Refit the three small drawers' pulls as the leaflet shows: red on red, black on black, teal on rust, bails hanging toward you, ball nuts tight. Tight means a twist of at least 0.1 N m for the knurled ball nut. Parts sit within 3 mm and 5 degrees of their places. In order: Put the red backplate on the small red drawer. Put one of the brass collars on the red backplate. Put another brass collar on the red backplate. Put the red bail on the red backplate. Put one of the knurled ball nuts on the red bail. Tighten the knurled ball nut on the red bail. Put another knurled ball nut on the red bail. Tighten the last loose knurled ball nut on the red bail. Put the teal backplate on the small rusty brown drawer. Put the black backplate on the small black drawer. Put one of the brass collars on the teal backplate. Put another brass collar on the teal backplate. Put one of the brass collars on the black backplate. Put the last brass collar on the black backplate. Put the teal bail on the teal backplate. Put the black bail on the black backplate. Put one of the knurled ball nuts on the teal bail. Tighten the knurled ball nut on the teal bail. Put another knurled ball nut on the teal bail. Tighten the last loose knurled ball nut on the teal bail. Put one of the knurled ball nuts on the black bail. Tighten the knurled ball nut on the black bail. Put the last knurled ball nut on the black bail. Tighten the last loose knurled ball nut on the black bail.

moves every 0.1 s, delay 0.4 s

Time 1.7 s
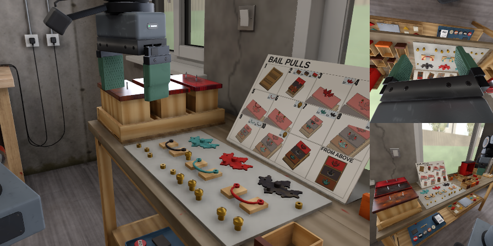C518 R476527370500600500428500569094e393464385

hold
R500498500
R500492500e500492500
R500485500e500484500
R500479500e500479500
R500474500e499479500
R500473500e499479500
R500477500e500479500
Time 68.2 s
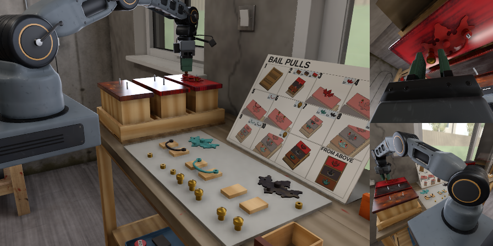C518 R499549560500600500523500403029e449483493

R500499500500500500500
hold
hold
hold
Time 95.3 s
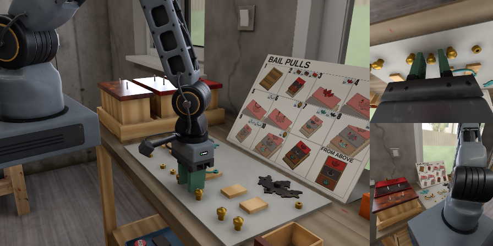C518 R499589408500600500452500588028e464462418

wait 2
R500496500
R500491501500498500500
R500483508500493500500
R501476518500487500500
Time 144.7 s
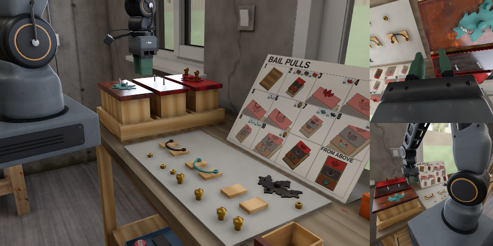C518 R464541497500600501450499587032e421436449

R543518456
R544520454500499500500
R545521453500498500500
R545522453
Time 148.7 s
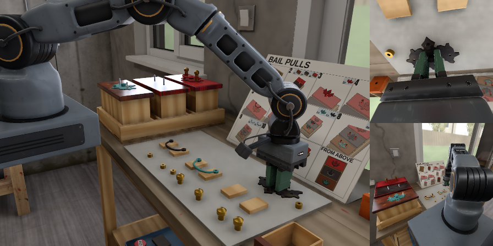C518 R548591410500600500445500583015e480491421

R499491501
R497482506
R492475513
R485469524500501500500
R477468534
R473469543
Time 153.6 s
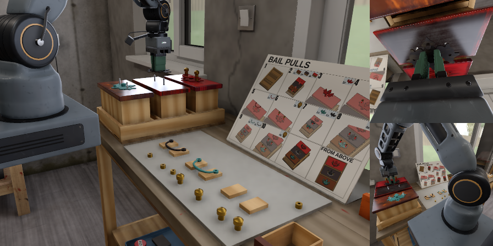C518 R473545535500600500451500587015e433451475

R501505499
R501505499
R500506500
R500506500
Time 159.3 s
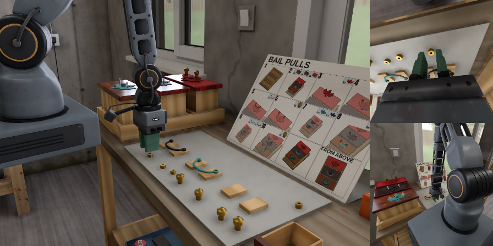C518 R472586453500600500451500587022e456453448

R500501500
R500500500500500500478
hold
hold
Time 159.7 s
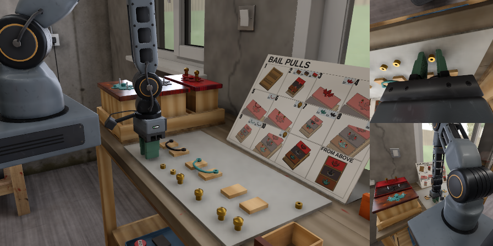C518 R472591453500600500451500587022e460457449

hold
hold
hold
hold
hold
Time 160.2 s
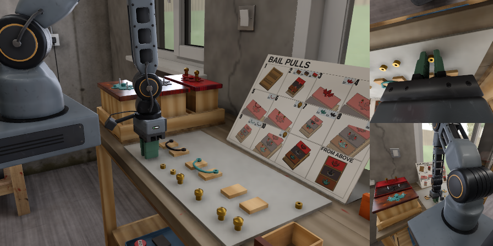C518 R472591453500600500451500587014e460457449

R500497500
R500491500
R499480503
R498469508
R495456514
R491448519
R489444524
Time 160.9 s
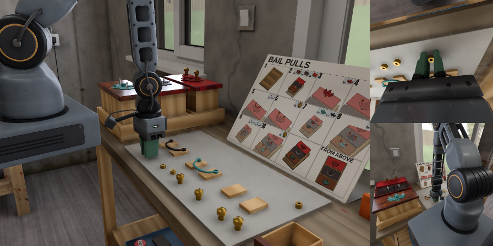C518 R472589453500600500451500587013e458456449

R488444528
R486444530500499501500
R484446533
R481456538
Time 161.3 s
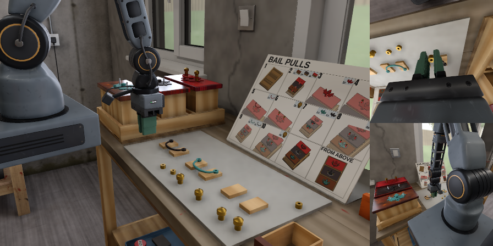C518 R470572458501600500451500587013e441443447

R479469544
R478482550500499501500
R475491556
R473498560501499500500
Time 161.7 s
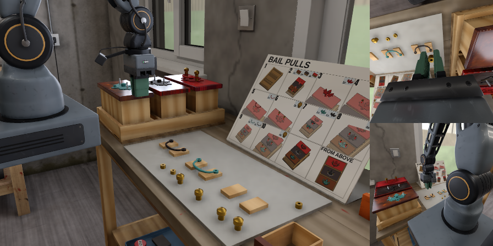C518 R464549470501600500451501587013e417435441

R472500562
R472500562
R474501559501499501500
R478505549
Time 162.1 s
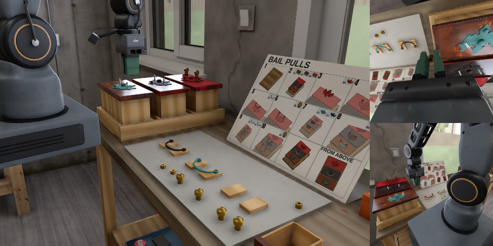C518 R456540487500600499450501587013e413434442

R483510538
R489512523
R495512512
R499510505
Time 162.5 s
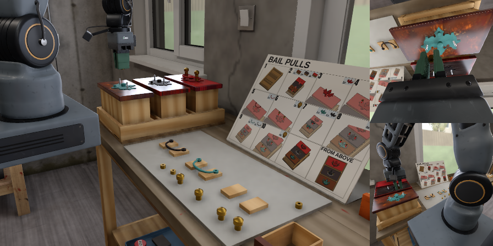C518 R445539512501600499449501586013e416437455

R500508502
R500505500
hold
R500502500
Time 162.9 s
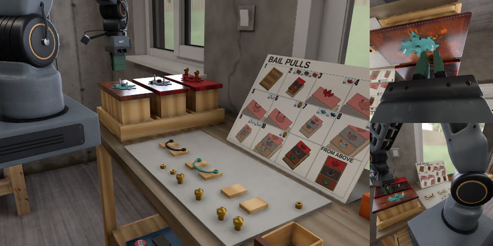C518 R439543526500600500449500586013e417440464

R501502500
hold
hold
hold
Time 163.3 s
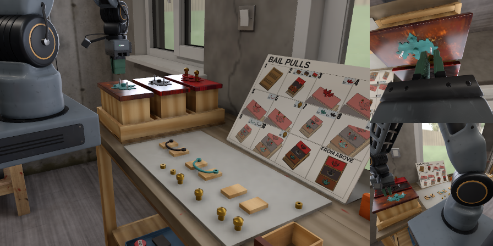C518 R439546527500600500449500586013e417441466

R500501499
R500503499
R500504499
R500505500
R500505500
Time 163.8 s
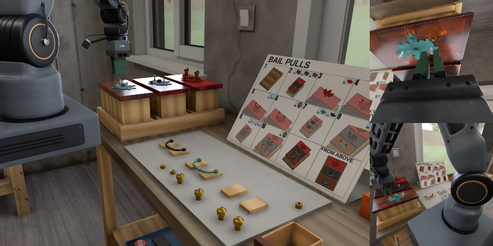C518 R439546527500600500449500586013e417441466

R500505500
R500505500
R500505500
R500505500
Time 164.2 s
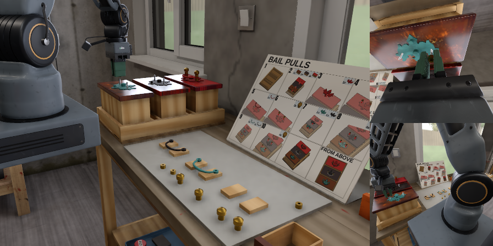C518 R439548527500600500449500586013e418442467

R500505500
R500505500
R500505500
R500505500
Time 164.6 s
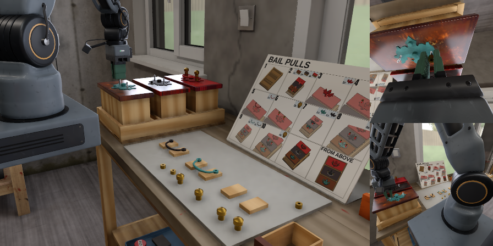C518 R439550527500600500449500586013e418442468

R500506500
R500506500
R500505500
R500504500
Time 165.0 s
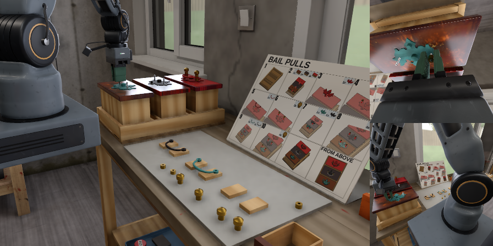C518 R439553527500600500449500586013e419443470

hold
hold
R500500500
hold
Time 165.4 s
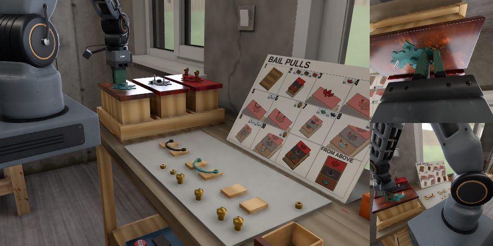C518 R439555527500600500449500586013e419444471

hold
hold
R500500500500500500514
R500500500500500500508
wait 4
R500499500
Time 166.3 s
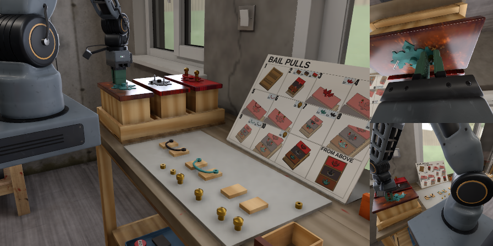C518 R439555527500600500449500586013e419444471

R500495499
R501488498
R502479496
R505474491500500500504
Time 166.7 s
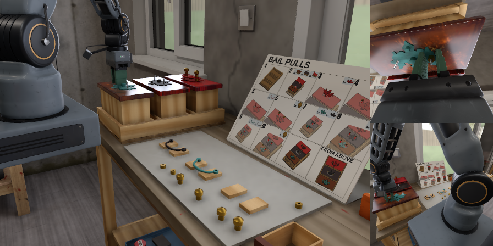C518 R439555527500600500449500586021e419444471

R510475481
R516480469
R522488457
R526494448500501500504
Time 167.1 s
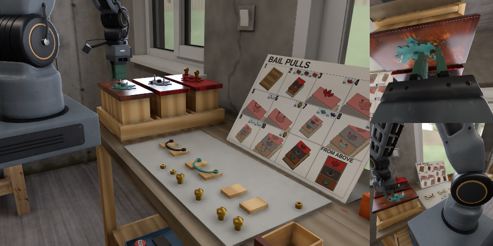C518 R440548526500600500449500586021e418442468

R528499442499501500497
R528501441
R528502441
R527504443
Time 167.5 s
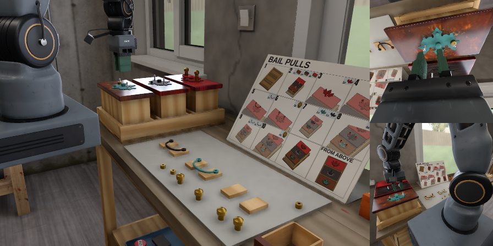C518 R447541511500600501449499586025e416437456

R526510445500501500500
R526518447
R525527450499501499500
R524534452
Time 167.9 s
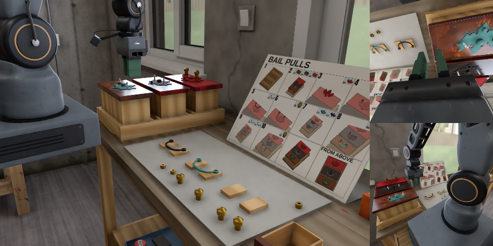C518 R458542487500600501450499586022e414434443

R522539454
R522541454
R522541453
R520538457499501499500
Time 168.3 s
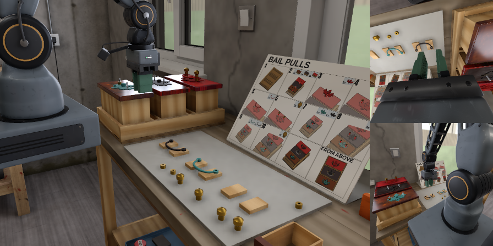C518 R467548467500600501451499587022e418435441

R517538464
R513535474
R509530484
R506522491
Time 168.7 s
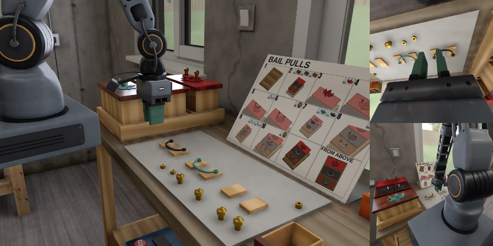C518 R476565448500600501451499587022e436440440

R502514497
R501506499
R500502500500500500500
hold
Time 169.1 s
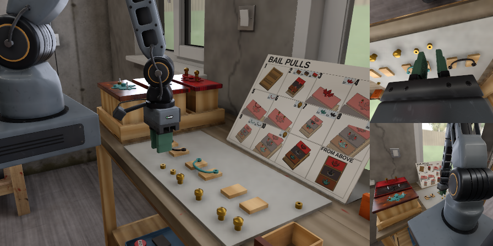C518 R481579436500600500452500588022e452449435

hold
hold
R500502501
R500506501
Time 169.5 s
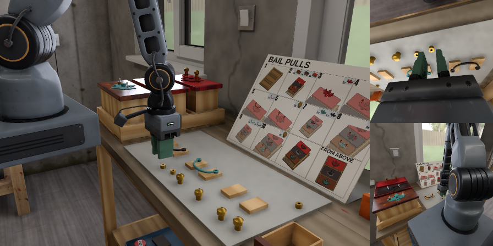C518 R482582435500600500452500588022e456452435

R500511501
R500514501
R500515500
R501514500
R500510500
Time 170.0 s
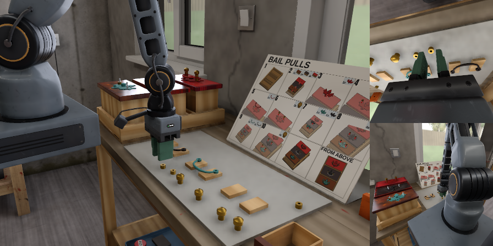C518 R482584436500600500452500588022e457453435

R500505500
R500502500
hold
R500500500
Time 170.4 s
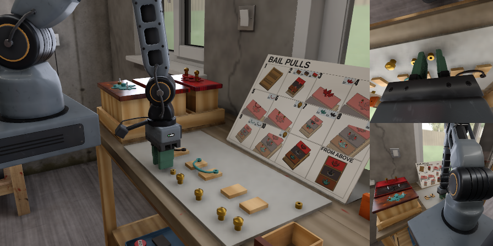C518 R482590436500600500452500588022e462457435

R500499500500500500478
hold
R500500500
hold
hold
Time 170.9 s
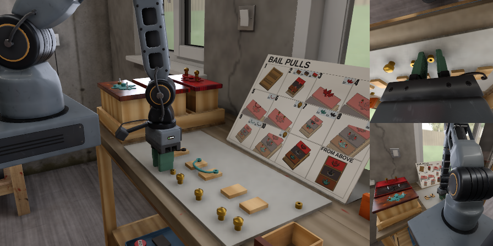C518 R482591436500600500452500588022e463458435

hold
hold
hold
R500497500
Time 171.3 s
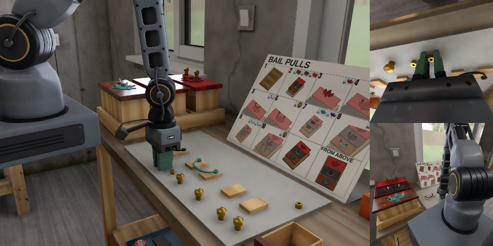C518 R482591436500600500452500588013e463458435

R500492501
R498482503
R496472508
R493463517
R489458525
R486456534
R484456540500499501500
